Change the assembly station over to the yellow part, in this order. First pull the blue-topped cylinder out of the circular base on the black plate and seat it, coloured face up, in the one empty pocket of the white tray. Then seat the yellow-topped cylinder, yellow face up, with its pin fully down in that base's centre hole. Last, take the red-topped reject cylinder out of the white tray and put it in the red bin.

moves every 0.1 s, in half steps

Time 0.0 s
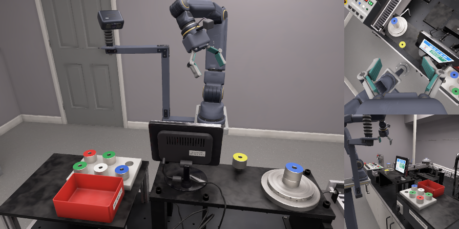C525 R535551440545581463419519444096e551515522

hold
R511508494500496500500
R526522481498488501496
R544538469497484503500
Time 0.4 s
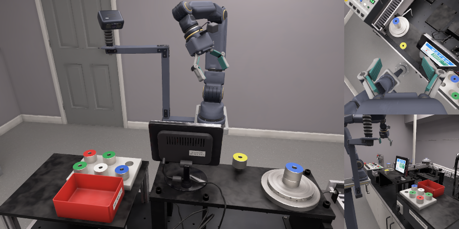C525 R538554437547581465423518439094e550514521

R558548460497480503494
R565554456496480501500
R568556454494482502496
R567556452493486504500
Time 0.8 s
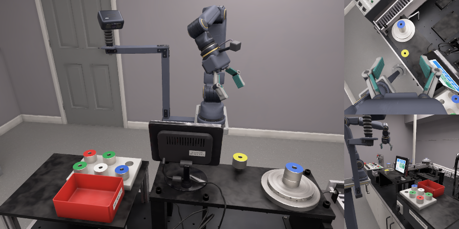C525 R553566427550581469432515428086e549513516

R567554452493488504495
R567554452491490502500
R567554452491492502495
R567554452491494502500
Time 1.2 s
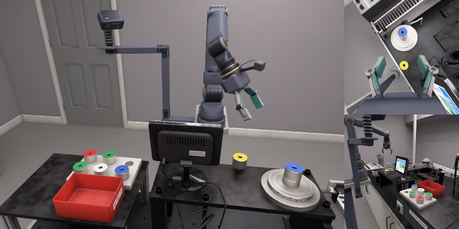C525 R568578416551580469437509423078e548512507

R567554452491494502496
R567552452491496502500
R569550451491496502496
R570550450491496502500
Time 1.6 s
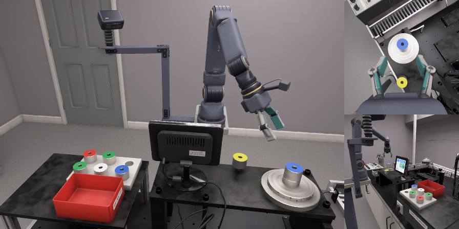C525 R583590406551579466441504420071e549512494

R569552451494498502500
R558554457496498501500
R543552467494498499500
R526542481
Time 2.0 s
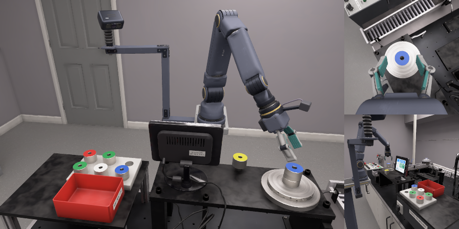C525 R594602397550579465442501418071e551515479

R509522492497502500500
R500508497
R500504500
hold
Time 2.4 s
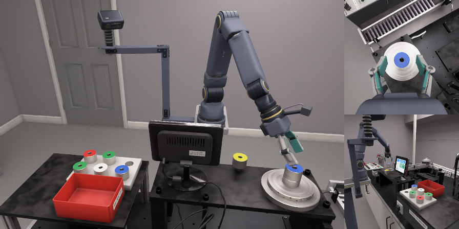C525 R595604397550579464441500419071e552516477

hold
R502502499
R505518496
R509536495
R507548496
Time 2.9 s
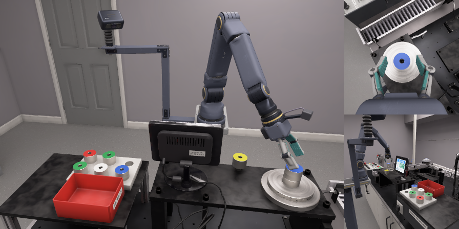C525 R596608396550579464441500419071e552517474

R505550496500500500465
R503540497
R502528499
R500516500
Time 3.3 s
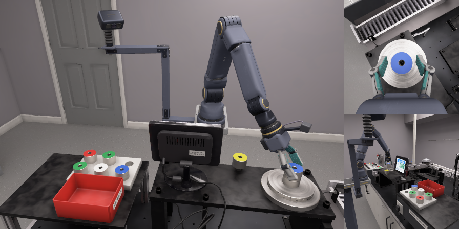C525 R597617396550579464441500419069e552520467

hold
hold
hold
hold
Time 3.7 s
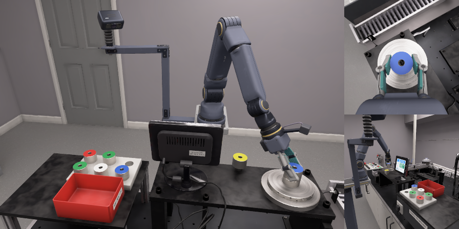C525 R597618396550579464441500419049e551520466

hold
hold
R500496500
R500484500
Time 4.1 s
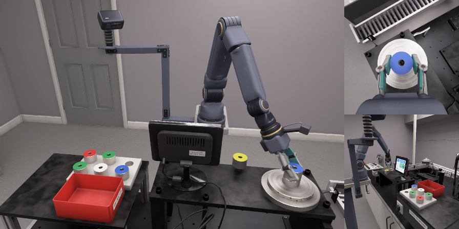C525 R597617396550579464441500419049e552520467

R502470499
R500454500
R500446500
R500464500
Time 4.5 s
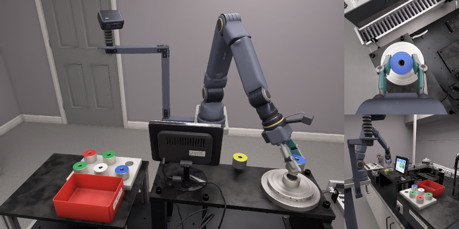C525 R597608396550579464441500419049e553517473

hold
hold
hold
R485482513500502500500
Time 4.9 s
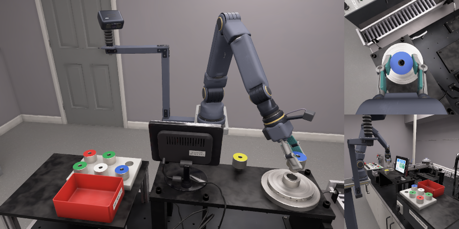C525 R596607396550579464441500419049e553517474

R466466528500506500500
R442466546500510500500
R423474558500514500500
R416480562500516500500
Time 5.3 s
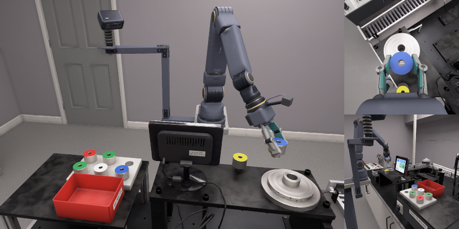C525 R582600407547578459434500425049e549513489

R413486561501518502500
R409488560501522502500
R408488555501526502500
R404490551501530502500
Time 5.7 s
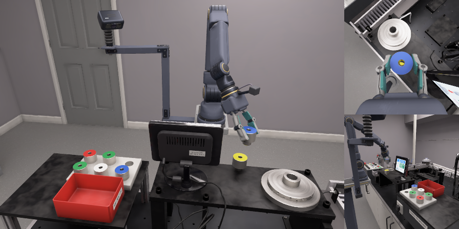C525 R563597419539578451422500438049e548512508

R402492545503534500500
R402496535503536500500
R404502525501536502500
R403506518501538502500
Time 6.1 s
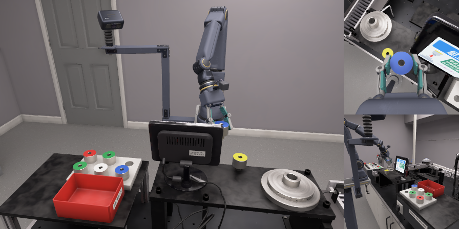C525 R541596427525578443408500461049e551514519

R402508513501538502500
R401512512501538502500
R401518512501538502500
R398524512500538500500
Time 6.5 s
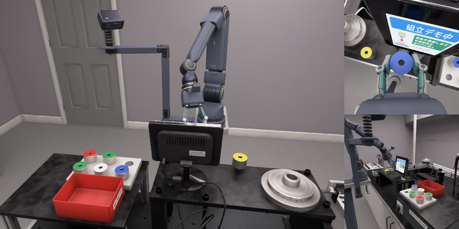C525 R520599429508579439401501488049e551513516

R396528513500538500500
R395530514501538502500
R395532517501538502500
R394534520500534503500
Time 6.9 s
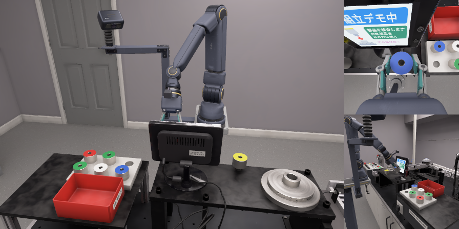C525 R497606433491579439401501516049e546512505

R393536521500532503500
R396538521501530502500
R396538521501530502500
R399542522501528502500
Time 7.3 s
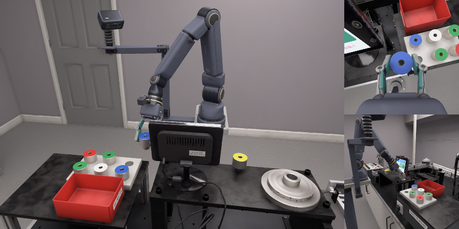C525 R475615438478579442407501537049e537514489

R404546519501524502500
R422552518501518502500e440536428
R443552513501512502500
R468536508500508503500
